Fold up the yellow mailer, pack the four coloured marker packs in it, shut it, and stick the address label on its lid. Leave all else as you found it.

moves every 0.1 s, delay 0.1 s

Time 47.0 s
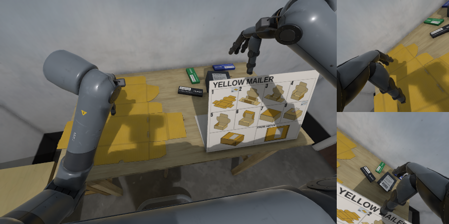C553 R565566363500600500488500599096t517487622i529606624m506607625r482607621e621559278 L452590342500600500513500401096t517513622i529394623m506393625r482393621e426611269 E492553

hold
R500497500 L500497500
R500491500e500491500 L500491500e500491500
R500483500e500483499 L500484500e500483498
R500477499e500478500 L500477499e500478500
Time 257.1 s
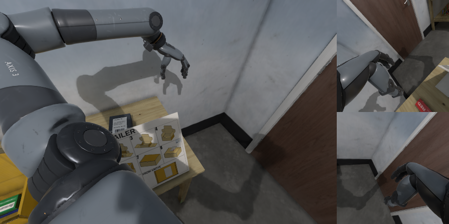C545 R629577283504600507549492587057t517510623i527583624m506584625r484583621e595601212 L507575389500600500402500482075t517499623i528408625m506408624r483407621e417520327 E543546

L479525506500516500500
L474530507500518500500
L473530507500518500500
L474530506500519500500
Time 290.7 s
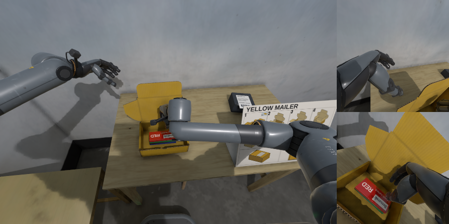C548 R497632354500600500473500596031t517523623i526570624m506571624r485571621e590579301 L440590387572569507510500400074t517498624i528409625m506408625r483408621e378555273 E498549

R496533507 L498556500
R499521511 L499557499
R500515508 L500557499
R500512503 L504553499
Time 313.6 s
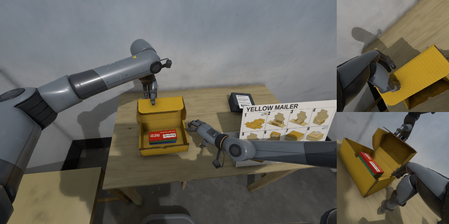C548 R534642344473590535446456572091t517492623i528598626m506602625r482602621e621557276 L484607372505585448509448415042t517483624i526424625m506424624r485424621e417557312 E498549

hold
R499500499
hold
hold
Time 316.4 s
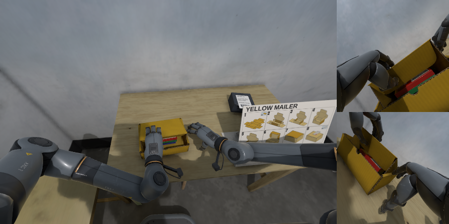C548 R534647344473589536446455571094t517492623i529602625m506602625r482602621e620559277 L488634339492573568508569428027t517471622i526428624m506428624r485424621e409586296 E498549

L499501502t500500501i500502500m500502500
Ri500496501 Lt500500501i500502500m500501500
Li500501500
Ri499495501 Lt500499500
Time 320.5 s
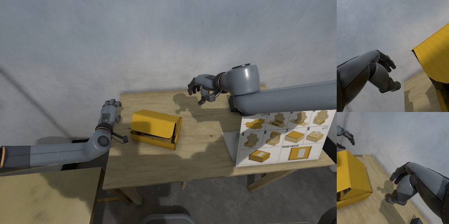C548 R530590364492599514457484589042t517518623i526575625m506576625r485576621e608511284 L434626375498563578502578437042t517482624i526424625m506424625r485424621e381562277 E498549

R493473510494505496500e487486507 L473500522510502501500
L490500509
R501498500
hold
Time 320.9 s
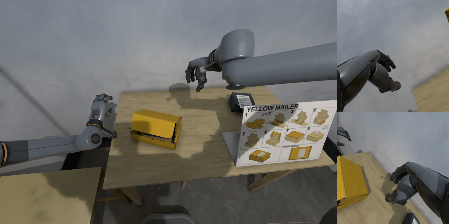C548 R528581367497600508462492592042t517518623i526575625m506576625r485576621e606508285 L425626383500553585500585447042t517482624i526424625m506424625r485424621e383563278 E498549

hold
hold
hold
R499500501
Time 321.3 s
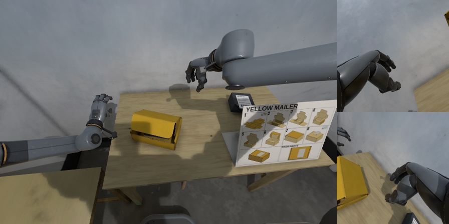C548 R528581367497600508462491592042t517518623i526575625m506576625r485576621e605508285 L425625383500553585500585447042t517482624i526424625m506424625r485424621e382563279 E498549

L500500499
hold
hold
hold
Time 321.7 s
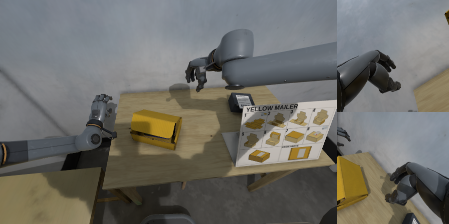C548 R527581367497600508462491592042t517518623i526575625m506576625r485576621e605508285 L425625383500553585500585447042t517482624i526424625m506424625r485424621e382563278 E498549

R502514493502501501500t500496500i500505500m500504500r500504499 L512493495492501501500t500504500i500496500m500496500r500496500
R505528487504502501500t500490500i501510500m500510500r499510500 L524486490485503502500
R507534483505502502500t500485500i501515500m500515500r499515500 L531482487483504502500r500496500
R507533483505502502500t500483500i502517500m500517500r499516500 L532482487482504502500
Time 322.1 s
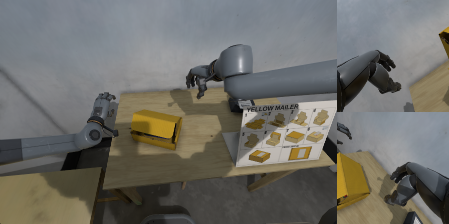C548 R529589364497599512464488592055t517511624i527583625m506583625r484583621e608511285 L431622380500565576497576435049t517485624i526421625m506420625r485421621e380559277 E498549

R505533484505502502500t500484500i501514500m500516500r499516500 L531482488482504502500
R504532485505502502500t500489500 L530483488482504502500e500476504
R504532485505501502500i500505500 L531485487482503502500
R505532485506501502500e506522500 L531486487482503503500
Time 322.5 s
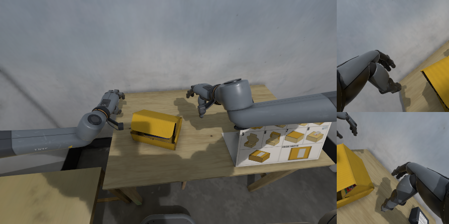C548 R531604356494598521467479592092t517492623i528600625m506601625r483602622e614525284 L446615373502585553490553416050t517486624i527420625m506420625r484420621e379547277 E498549

R504532484506502502500 L532489487482504503500
R500532483505502502500 L532491487482504502500
R496533484505501502500 L530495487482503502500
R493533486505501502500 L530498487482503503500
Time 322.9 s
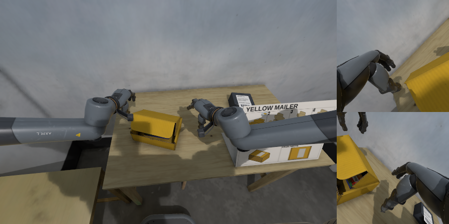C548 R531618350492595529470470591093t517492623i529602625m506601625r482602622e615535286 L460611366501596529483529406050t517486624i527420625m506420625r484420621e383541284 E498549

R490532487505502502500e492526516 L530500487482504503500
R488531487505502502500e489526517 L531501487482504502500e521484525
R487530488505502502500e489528516 L530502488482503502500
R486530488505502502500e488530515 L531502489482503503500
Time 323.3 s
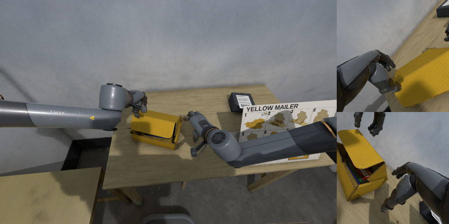C548 R526632345490593537474462589093t517492623i529602625m506601625r482602622e611547293 L473612359498600503477502403050t517486624i527420625m506420625r484420621e391534294 E498549

R486530488504502502500 L531503488481503503500
R486527488504501502500 L528502489483503502500
R491516492503501501500 L518501493490502501500
hold
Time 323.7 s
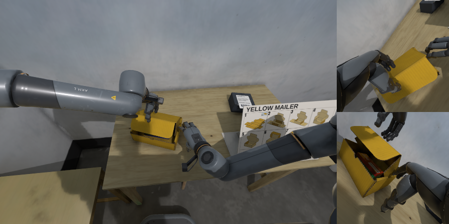C548 R520642340489590542477456587093t517492623i529602625m506601625r482602622e605560297 L484613354494598480473479406050t517486624i527420625m506420625r484420621e401531302 E498549

R499500499 L499500498499500500500
hold
L500500500
hold
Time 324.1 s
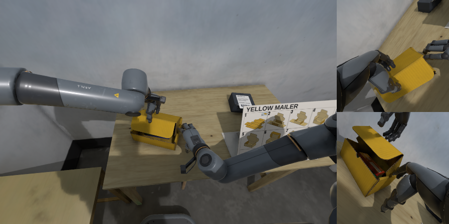C548 R521642340489590542477456587093t517492623i529602625m506601625r482602622e606560297 L484613354494598480473479406050t517486624i527420625m506420625r484420621e402531303 E498549

hold
R501500500
R502500500 L501499500
hold
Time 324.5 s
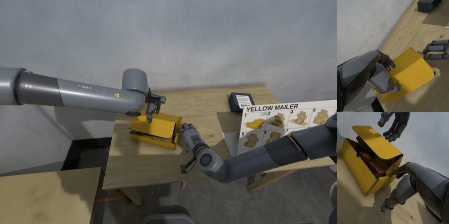C548 R521642340489590542477456587093t517492623i529602625m506601625r482602622e606560297 L484612354494598480473479406050t517486624i527420625m506420625r484420621e402531303 E498549

hold
L500500500
hold
R499502500 L499506499
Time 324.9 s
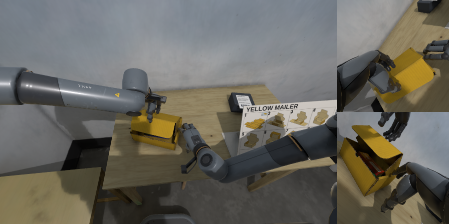C548 R521643340489590542477456587093t517492623i529602625m506601625r482602622e606560297 L484612354494598480473479406050t517486624i527420625m506420625r484420621e402531303 E498549

R499507499 L500516498
R499510499 L499522495
R499509500 L497521490
R499507500e496503503 L497519486
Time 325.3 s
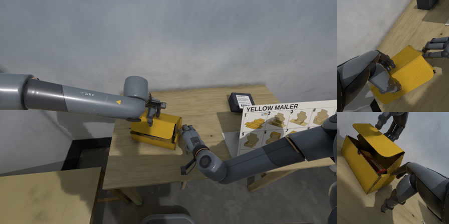C548 R521646340489590542477456587093t517492623i529602625m506601625r482602622e605562297 L483620352494598480473479406050t517486624i527420625m506420624r484420621e401536303 E498549

R500506499e497501503 L497518486
R500506500 L497519489
L497520492
Ri500496501 L498519494e501508501
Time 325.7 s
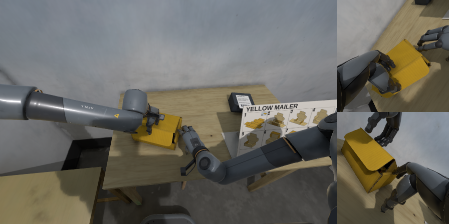C548 R521647340488589544478455586094t517492623i529605624m506601625r482602622e604563298 L482628347494598480473479406050t517486624i527420625m506419624r484420621e400540303 E498549

Ri500495501 L498518496m500501500
L498515497
Ri499494501 L499513498
L499511499
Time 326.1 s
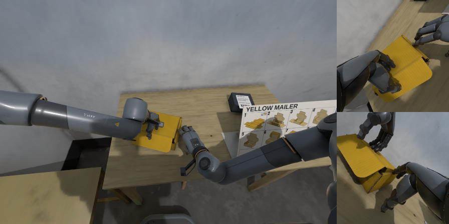C548 R521647341488589544478455586094t517492624i529604624m506601625r482602622e604563298 L482634346494598480473479406050t517486624i527421624m506420624r484420621e400543304 E498549

Ri499493502 L499510500
L498509499
Ri499492503 L498508499i500498501
hold
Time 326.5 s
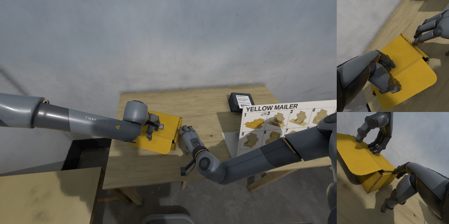C548 R520647341488589544478455586094t517492624i529604624m506601625r482602622e604563298 L482636346494598481473480406049t517486624i526422624m506421624r484420621e400545304 E498549

Ri499491502 Li500497501
Ri499491502 L498505500
Ri499491502
hold
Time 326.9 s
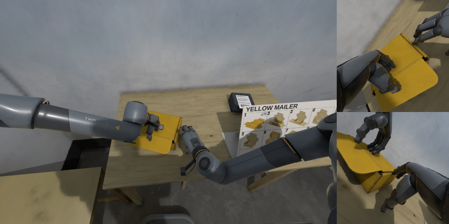C548 R521647341488589544478455586093t517492623i529603624m506601625r482602622e604563298 L482636346494598481473480406049t517486624i526421625m506420624r484420621e400545304 E498549

Ri499491502 Li500496500
hold
L498501500
Ri499491502 L498496501498500501500
L499488504496500501500
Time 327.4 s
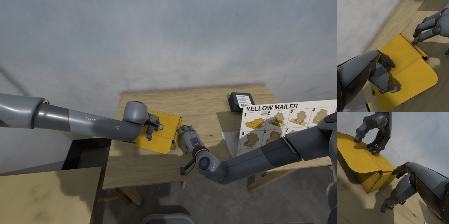C548 R520647341488589544478454586093t517492623i529602624m506601625r482602622e604563298 L482636345494598480473479406050t517486624i527420625m506420624r484420621e400544303 E498549

L500481506495500502500
Ri499491503 L502477508496500502500
L503476510496500502500e508481504
L504476512496500501500i500501500e508482504
